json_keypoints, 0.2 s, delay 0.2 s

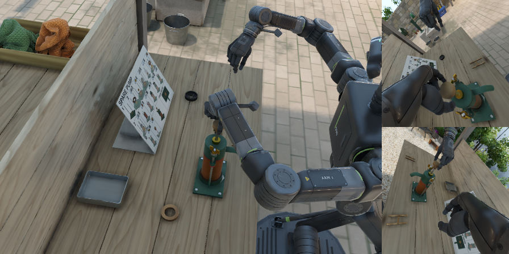R 448 -309 1103, 4 8 -100, 53 84 9, 10, tips 15 29 124, 15 64 126, 7 44 74, -9 40 66, -21 39 59. L 493 -1 1072, 0 1 -100, -17 99 1, 35, tips 16 -12 124, 15 -81 125, 6 -44 70, -10 -41 62, -21 -39 56. Base. Camera 492 947 2000, 7 -70 -71, -99 -16 6
{"right": {"points": [443.1, -318.6, 1222.5, 440.3, -321.8, 1101.7, 456.0, -296.7, 1104.3], "thumb": [15.3, 29.3, 124.4], "index": [15.2, 64.3, 125.6], "middle": [6.7, 43.7, 74.2], "ring": [-9.5, 39.9, 66.4], "little": [-21.4, 39.3, 59.4]}, "left": {"points": [492.6, -2.4, 1192.5, 487.9, 26.3, 1072.8, 497.3, -28.3, 1072.2], "thumb": [15.6, -12.3, 124.3], "index": [14.7, -81.4, 125.4], "middle": [6.4, -44.1, 70.2], "ring": [-9.9, -40.9, 62.2], "little": [-21.5, -39.4, 56.3]}, "base": [0.0, 0.0, 0.000]}

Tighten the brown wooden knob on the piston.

{"right": {"points": [443.1, -319.5, 1222.1, 440.3, -322.7, 1101.3, 456.0, -297.6, 1103.9], "thumb": [15.3, 29.8, 124.7], "index": [14.5, 63.8, 125.5], "middle": [6.6, 43.6, 74.2], "little": [-21.2, 39.4, 59.4]}, "left": {"points": [492.2, -1.8, 1193.4, 470.5, 15.4, 1073.4, 513.7, -18.7, 1073.3], "thumb": [15.3, -11.7, 124.3], "index": [14.5, -80.9, 125.4], "middle": [6.4, -43.1, 74.2], "ring": [-9.9, -41.2, 64.8], "little": [-20.8, -39.7, 58.6]}, "base": [-0.1, 0.0, 0.000]}
